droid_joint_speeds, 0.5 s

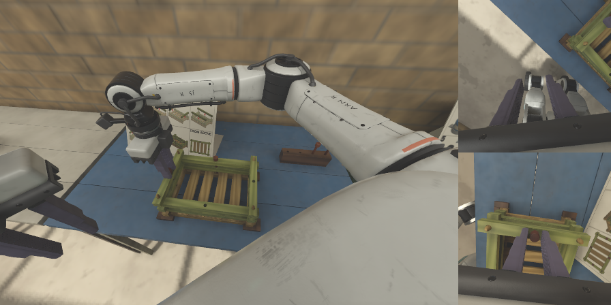R joints 91 11 -91 82 -89 89 16, 476 -5 932, 0 0 -100, 82 -58 0, 25. L joints 108 49 -86 128 -70 96 -84, 327 168 1038, 0 -1 -100, 26 -97 1, 42. Torso joints 365. Base. Camera 139 -38 1332, 59 -32 -75, -48 -88 0

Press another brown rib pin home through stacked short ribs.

[0.01, 0.00, 0.01, 0.01, 0.01, 0.01, 0.01, 1.00, 0.00, 0.00, 0.00, 0.00, 0.00, 0.00, 0.00, 0.67, 0.000, 0.000, 0.000, 0.000]
